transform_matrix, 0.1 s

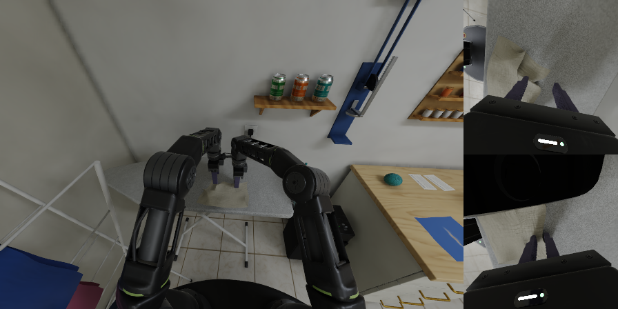R 596 23 897, -4 4 -100, 100 9 -4, 20. L 606 133 933, 0 0 -100, 100 4 0, 61. Camera 59 7 1560, 76 6 -65, 8 -100 0
right matrix: -0.085 0.995 -0.043 0.596 0.995 0.087 0.043 0.023 0.047 -0.039 -0.998 0.897; gripper: 0.020
left matrix: -0.035 0.999 -0.003 0.606 0.999 0.035 0.002 0.133 0.002 -0.003 -1.000 0.933; gripper: 0.061

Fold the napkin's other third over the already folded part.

right matrix: -0.085 0.996 -0.042 0.592 0.995 0.087 0.044 0.020 0.047 -0.038 -0.998 0.899
